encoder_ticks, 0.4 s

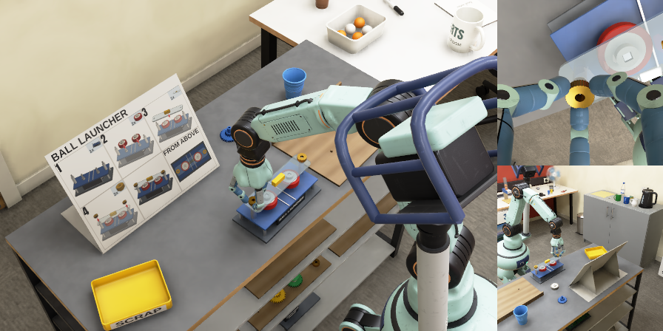R joints 1 10 106 1 53 160, 427 -4 120, -1 1 -100, -95 -32 0, 21, tips 0 -19 145, 17 8 145, -16 8 146. Torso joints 149. Base. Camera -67 864 1367, 34 -58 -75, -87 -49 -2
2057,2157,3259,2058,2652,3866,21,0,-19,145,17,8,145,-16,8,146,149,0,0,2048

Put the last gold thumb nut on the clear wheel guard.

2059,2158,3260,2060,2649,3943,28,0,-22,145,20,10,145,-19,11,146,149,0,0,2048
